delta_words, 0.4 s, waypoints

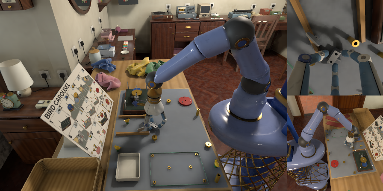R 34 616 611, 0 100 0, 70 0 72, 40, tips 0 -28 147, 24 14 147, -25 14 147. Base. Camera 648, -2 58 81, 100 3 0

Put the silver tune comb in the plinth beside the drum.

R tipaway 0 close 18t500511500i492496500m509495500 B500500500
